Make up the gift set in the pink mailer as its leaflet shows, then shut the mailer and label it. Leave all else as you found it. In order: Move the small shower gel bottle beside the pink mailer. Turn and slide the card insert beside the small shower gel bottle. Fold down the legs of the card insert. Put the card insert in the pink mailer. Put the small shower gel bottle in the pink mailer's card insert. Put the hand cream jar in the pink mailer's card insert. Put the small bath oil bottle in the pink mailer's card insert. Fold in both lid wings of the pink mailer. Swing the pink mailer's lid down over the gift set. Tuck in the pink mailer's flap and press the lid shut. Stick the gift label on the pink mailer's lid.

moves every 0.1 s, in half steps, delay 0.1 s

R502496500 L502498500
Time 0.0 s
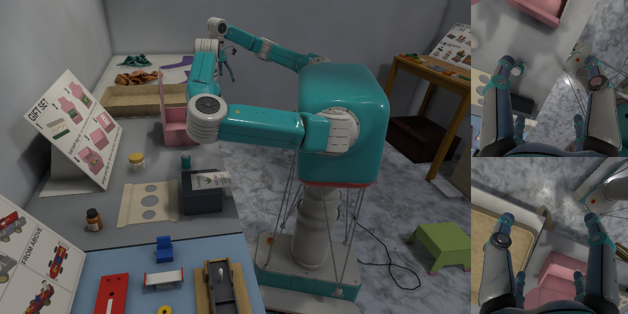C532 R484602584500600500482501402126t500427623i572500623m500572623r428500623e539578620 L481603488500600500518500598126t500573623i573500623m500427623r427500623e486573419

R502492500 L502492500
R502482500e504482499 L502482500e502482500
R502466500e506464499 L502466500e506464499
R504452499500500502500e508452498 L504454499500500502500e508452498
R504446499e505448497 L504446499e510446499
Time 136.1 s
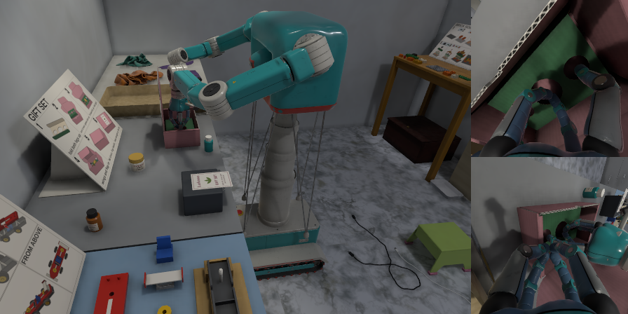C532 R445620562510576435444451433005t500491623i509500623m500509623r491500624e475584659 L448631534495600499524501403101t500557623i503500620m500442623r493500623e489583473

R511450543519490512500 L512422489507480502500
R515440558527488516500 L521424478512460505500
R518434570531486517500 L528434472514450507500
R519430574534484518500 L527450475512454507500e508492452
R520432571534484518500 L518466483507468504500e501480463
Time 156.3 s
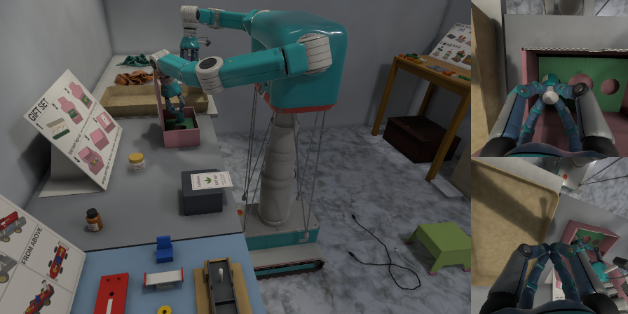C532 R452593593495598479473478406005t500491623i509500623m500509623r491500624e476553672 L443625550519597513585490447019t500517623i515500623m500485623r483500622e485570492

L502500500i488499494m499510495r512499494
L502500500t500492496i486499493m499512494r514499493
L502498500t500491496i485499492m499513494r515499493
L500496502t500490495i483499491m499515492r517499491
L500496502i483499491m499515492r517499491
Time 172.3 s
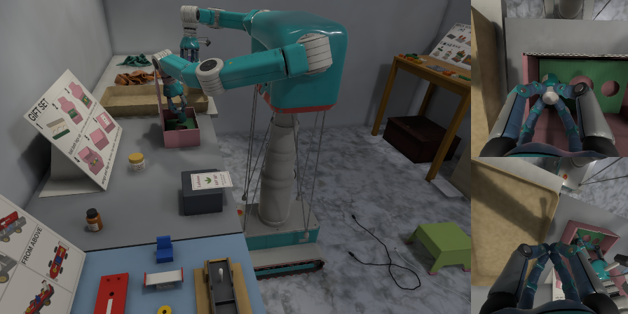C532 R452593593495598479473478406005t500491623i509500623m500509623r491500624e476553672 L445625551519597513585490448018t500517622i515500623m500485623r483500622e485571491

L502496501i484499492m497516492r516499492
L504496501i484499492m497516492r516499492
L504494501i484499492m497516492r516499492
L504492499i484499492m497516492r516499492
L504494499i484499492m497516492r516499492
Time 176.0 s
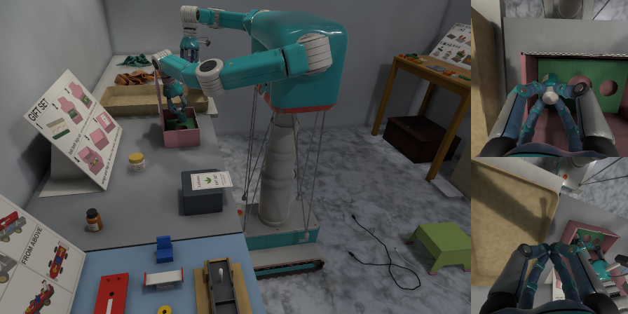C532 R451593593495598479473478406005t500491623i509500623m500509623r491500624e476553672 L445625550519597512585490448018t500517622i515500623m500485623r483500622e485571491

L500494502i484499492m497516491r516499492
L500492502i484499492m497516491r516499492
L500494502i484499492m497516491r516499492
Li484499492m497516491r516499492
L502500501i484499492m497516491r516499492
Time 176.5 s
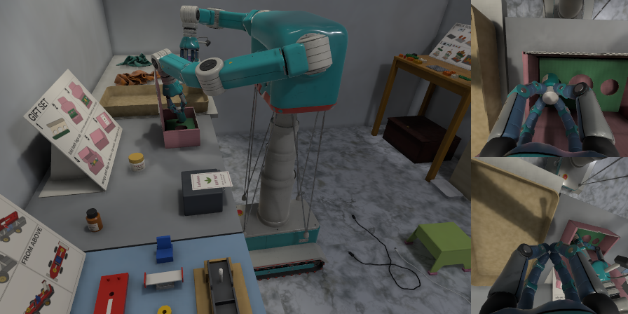C532 R451593593495598479473478406005t500491623i509500623m500509623r491500624e476553672 L445625551519597513585490448018t500517622i515500623m500485623r483500622e485571492

Li484499492m497516491r516499492
L502500500i484499492m497516492r516499492
L502500500i484499492m497516492r516499492
L502502501i484499492m497516492r516499492
L502500500i484499492m497516491r516499492
L502498500i484499491m497516491r516499492
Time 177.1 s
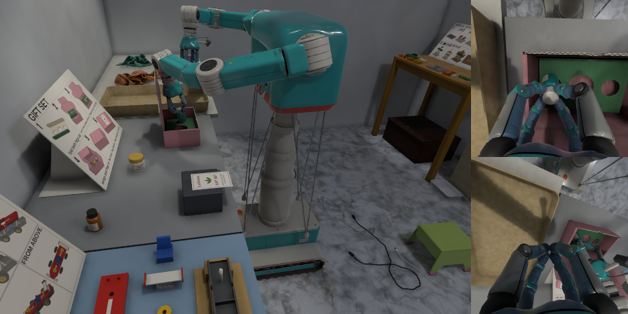C532 R452593593495598479473478406005t500491623i509500623m500509623r491500624e476553672 L445625551519597513585490448018t500517622i515500623m500485623r483500622e485571492

L503496503i484499492m497516491r516499492
L501496504i484499492m497516492r516499492
L502494501m497516491r516499492
L505492503i484499491m497516491r516499492
Li484499492m497516492r517499492
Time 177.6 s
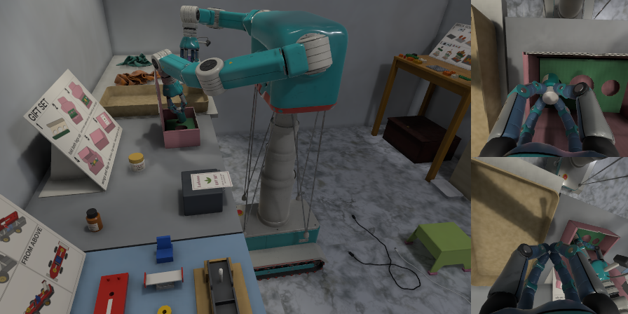C532 R451593593496598479473478406005t500491623i509500623m500509623r491500624e476553672 L445625551519597513585490448018t500517622i515500623m500485623r483500622e485571492

L502494500i484499492m497516492r517499492
L502494500i484499492m497516491r516499492
Li484499492m497517491r516499492
L504498499i484499492m497517491r516499492
L504500501i484499492m497517491r517499492
L502500501i484499492m497517491r517499492
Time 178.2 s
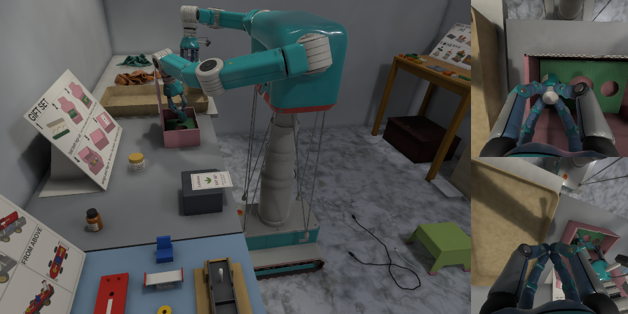C532 R451593593495598479473478406005t500491623i509500623m500509623r491500624e476553672 L445625551519597513585490448018t500517622i515500623m500485623r483500623e485571491

L502500501i484499492m497517491r516499492
Li484499492m497516491r516499492
L502500500t499494498i489499495m497512494r511499495
L500500500t499493497i487499494m497513493r513499494
L502498501t499491496i486499492m497515492r515499492
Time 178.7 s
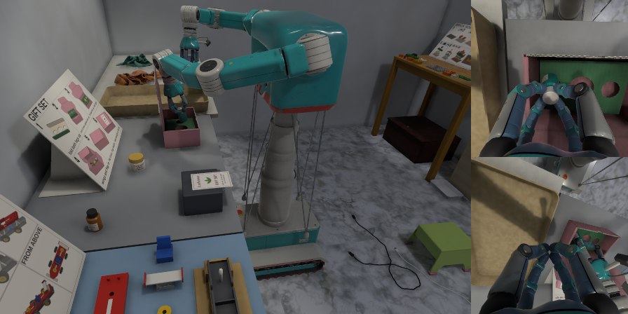C532 R452593593495598479473478406005t500491623i509500623m500509623r491500624e476553672 L445625551519597513585490448019t500518623i515500623m500485623r483500623e485572491

L504496501t499490495i484499491m497516491r517499491
Li484499491m497516491r517499491
L501494498t499492496i487499493m497514493r513499494
L503492497t499494497i489499495m497511494r511499495
L504496499i489499495m497511494
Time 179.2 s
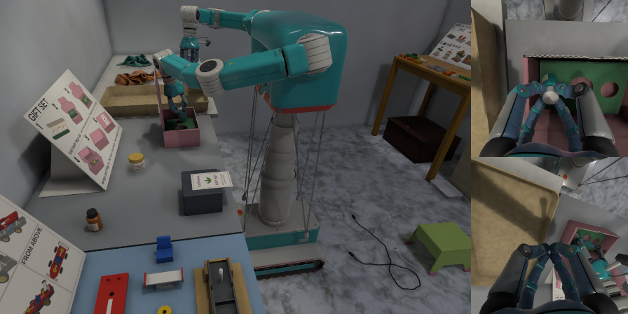C532 R451593593495598479473478406005t500491623i509500623m500509623r491500624e476553672 L446625551519597513585490448019t500518622i515500623m500485623r483500623e485572491

Li489499495m497511494r513499494
L502500501i489499495m497512495
L502500501i489499495m497512495
Lm497512495
L502502500t499492497i487499494m497513493r514499493
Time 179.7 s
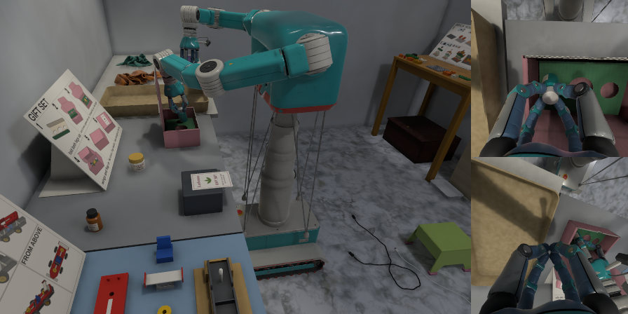C532 R452593593495598479473478406005t500491623i509500623m500509623r491500624e476553672 L446625551519597513585490448019t500518622i515500623m500485623r483500623e485572491

Lt499491496i485499492m497515492r515499492
L502500500t499490495i484499491m497516491r516499491
Lm497516492r516499492
Lm497516492r515499493
Lm497516492
L502498500m497516492
Lm497516492
Lm497516491r516499492
Lm497516491
L504496499m497516491
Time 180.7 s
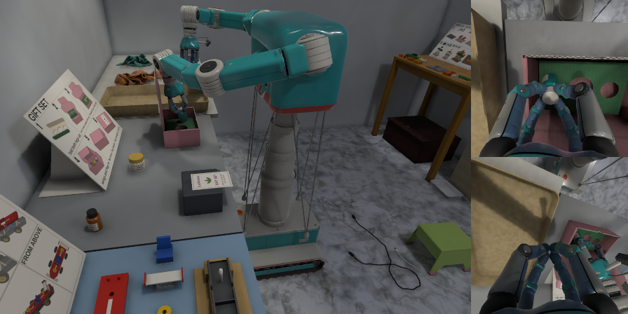C532 R452593593495598479473478406005t500491623i509500623m500509623r491500624e476553672 L446625551519597513585490448018t500517622i515500623m500485623r483500622e485572491

L503496495m497516492
Lm497516492
L501494498m497516492
L500494500m497516491
L500498500m497516491
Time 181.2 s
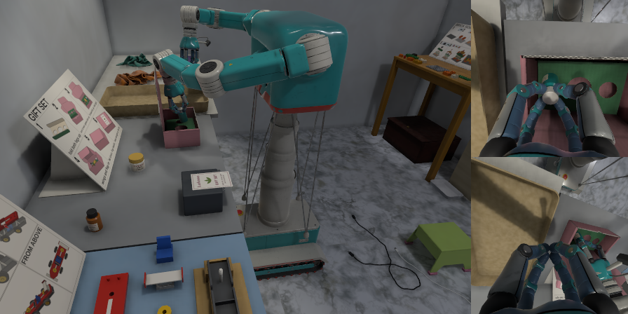C532 R451593593495598479473478406005t500491623i509500623m500509623r491500624e476553672 L446625550519597513585490448018t500517622i515500623m500485623r483500622e485572490

Lm497516491
L502500501m497516491
Lm497516491
L504500499m497516492
L504498499m497516492
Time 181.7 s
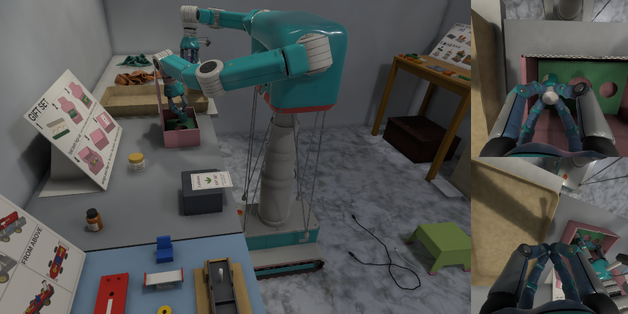C532 R452593593495598479473478406005t500491623i509500623m500509623r491500624e476553672 L446625550519597513585490448018t500517622i515500623m500485623r483500622e485572490

L501496498m497516492
L499496496m497516491
Lm497516491
L498494499i484499492m497516491
L498496499m497516491
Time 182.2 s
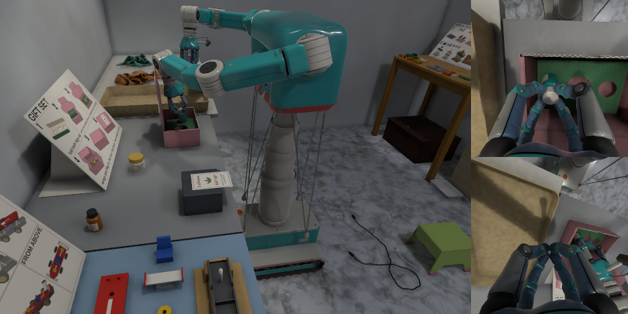C532 R452593593495598479473478406005t500491623i509500623m500509623r491500624e476553672 L446625550519597513585490448018t500517622i515500623m500485623r483500622e485572490

L500498500m497516491
L502500501m497516491
L502500501m497516492
L504500501m497516492
Lm497516492
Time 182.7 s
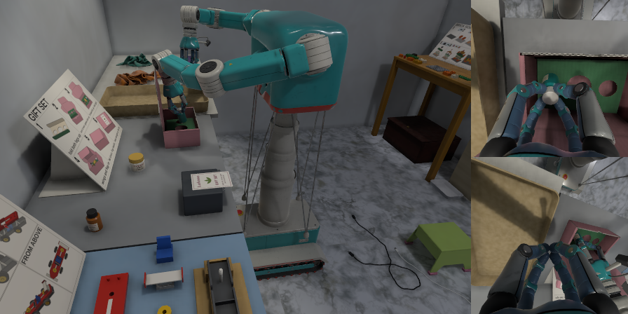C532 R452593593495598479473478406005t500491623i509500623m500509623r491500624e476553672 L445625550519597513585490448018t500517622i515500623m500485623r483500622e485572490

L502498500m497516491
L500496500m497516491
L500496500m497516491
L498494500m497516491
L496494501m497516491
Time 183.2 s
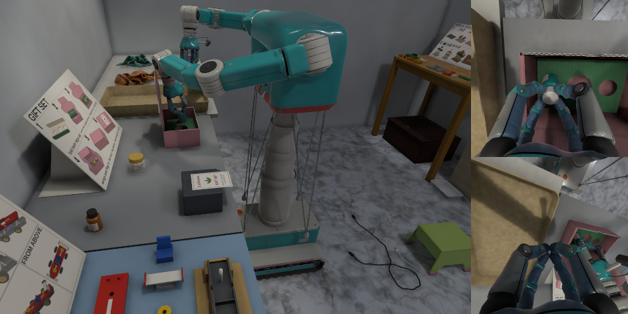C532 R451593593496598479473478406005t500491623i509500623m500509623r491500624e476553672 L445625550519597513585490448018t500517622i515500623m500485623r483500622e485572490

L499496502m497516491
L502498501m497516491
L504500499m497516491
L502500500m497516491
L502502500m497516491
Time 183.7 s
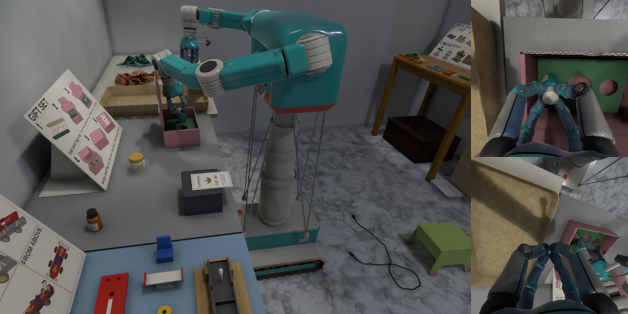C532 R452593593495598479473478406005t500491623i509500623m500509623r491500624e476553672 L445625550519597513585490448018t500517622i515500623m500485623r483500622e485572491

L502500501m497516491
L504498499m497516492
L500496500m497516491
Lm497516491
L500498502m497516491
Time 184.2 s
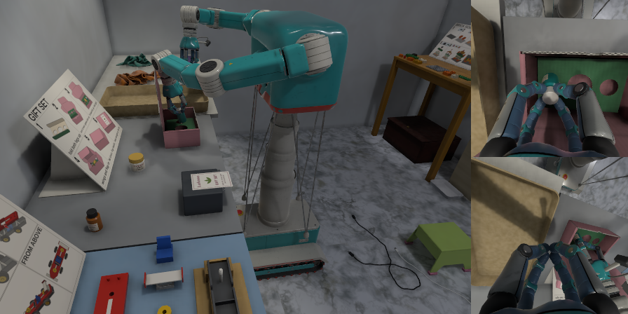C532 R451593593495598479473478406005t500491623i509500623m500509623r491500624e476553672 L445625550519597513585490448018t500517622i515500623m500485623r483500622e485572491

Lm497516491
L502500500m497516491
Lt499492497i487500494m497514493r513500494
Lt500493498i488500495m497512494r511500495
L500496502t499492497i486500494m497514493r514500494
Lt499491496i484500492m497516492r516500493
L502498501t499490495i484500491m497516491r516500492
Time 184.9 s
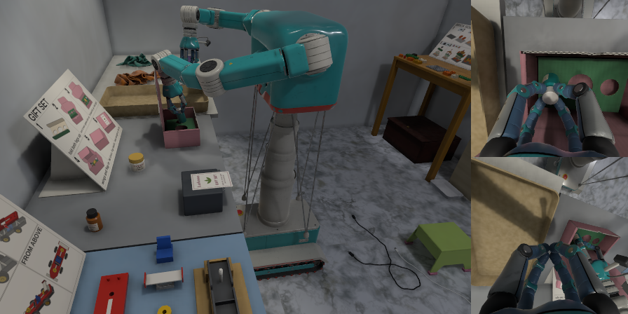C532 R451593593495598479473478406005t500491623i509500623m500509623r491500624e476553672 L444625550519597512585490448019t500517623i515500623m500485623r483500623e485572492

L502500500m497516491
Lm497516491
L502502501m497516491
L501498504m497516491
L501496504m497516491
